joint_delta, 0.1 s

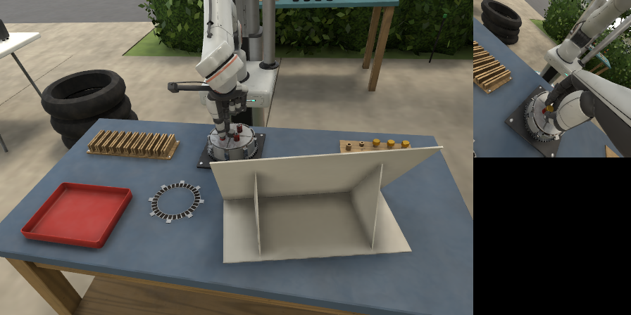R joints -12 36 76 -49 133 133, 551 87 103, 0 -2 -100, -98 -18 1, 10, tips 21 50 176, 34 83 178, 9 80 178, -15 60 80, -31 59 73. Torso joints 475. Base. Camera 1305 315 636, -75 -19 -64, -19 98 -7

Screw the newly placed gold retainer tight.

R559495506656457717490t501511497i499494498m500493497r500500500l501500500
